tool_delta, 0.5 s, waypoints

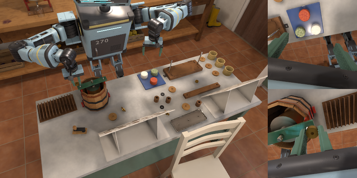R -324 848 726, 0 100 -1, -93 0 -38, 25. L 143 796 956, 0 100 0, -100 0 5, 100. Base. Camera 1094, 2 78 63, 100 -3 0

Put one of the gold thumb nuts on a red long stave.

R489482489500499490475 L500500500 B500500500
